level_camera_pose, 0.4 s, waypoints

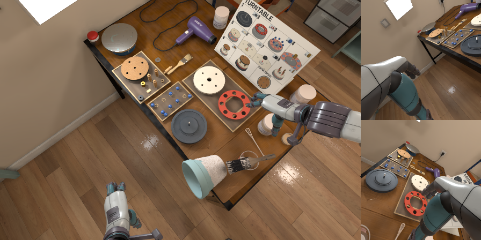R 310 726 269, 0 100 0, -51 0 86, 119, tips 21 -13 152, 30 130 154, 6 130 155. L -188 740 -42, 0 100 0, 51 0 -86, 119, tips 21 14 152, 30 -130 154, 6 -130 154. Base. Camera 1695, -1 94 34, 100 1 0
R578681317500600500449500586119t500500500i500500500m500500500 L453685240500600500551500414119t500500500i500500500m500500500 B500500500

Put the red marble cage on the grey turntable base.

L453685239 B522568440
